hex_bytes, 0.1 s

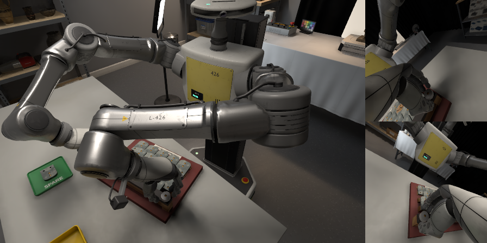R -280 505 438, 0 100 1, 88 0 47, 33, tips 15 26 134, 26 75 135, 7 75 136, -11 43 71. L -66 505 302, 1 100 0, -88 1 -47, 32, tips 15 -26 134, 26 -75 135, 6 -75 135, -11 -43 71. Base. Camera 589, -2 64 77, 100 4 0

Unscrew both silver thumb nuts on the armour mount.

7F97FF802800800800AF8800800800800800800800800800800800800807801803800800800B0F800800800800800800800800800800800800800800800
